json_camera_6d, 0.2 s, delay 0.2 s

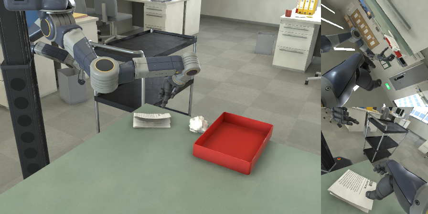R 9 -27 1296, -34 86 39, -9 -44 89, 71, tips 15 5 124, 21 89 126, 4 92 126, -12 92 121, -27 86 110. L -208 -171 1436, 100 0 6, -6 -36 93, 26, tips 15 -19 124, 15 -75 125, 6 -44 74, -10 -40 66, -21 -39 59. Camera 629, 3 -90 -44
{"right": {"position": [0.009, -0.027, 1.296], "rotation": [-0.937, -0.268, -0.222, -0.085, -0.441, 0.893], "gripper": 0.071, "thumb": [0.015, 0.005, 0.124], "index": [0.021, 0.089, 0.126], "middle": [0.004, 0.092, 0.126], "ring": [-0.012, 0.092, 0.121], "little": [-0.027, 0.086, 0.110]}, "left": {"position": [-0.208, -0.171, 1.436], "rotation": [-0.017, 0.931, 0.365, -0.055, -0.365, 0.929], "gripper": 0.026, "thumb": [0.015, -0.019, 0.124], "index": [0.015, -0.075, 0.125], "middle": [0.006, -0.044, 0.074], "ring": [-0.010, -0.040, 0.066], "little": [-0.021, -0.039, 0.059]}}

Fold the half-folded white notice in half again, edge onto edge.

{"right": {"position": [0.002, -0.018, 1.302], "rotation": [-0.977, -0.151, -0.148, -0.068, -0.440, 0.895], "gripper": 0.037, "thumb": [0.015, 0.023, 0.124], "index": [0.021, 0.071, 0.126], "middle": [0.004, 0.072, 0.126], "ring": [-0.012, 0.072, 0.121], "little": [-0.027, 0.074, 0.109]}, "left": {"position": [-0.208, -0.171, 1.436], "rotation": [-0.017, 0.931, 0.364, -0.055, -0.365, 0.930], "gripper": 0.026, "thumb": [0.015, -0.019, 0.124], "index": [0.015, -0.075, 0.125], "middle": [0.006, -0.044, 0.073], "ring": [-0.010, -0.040, 0.066], "little": [-0.022, -0.040, 0.058]}}
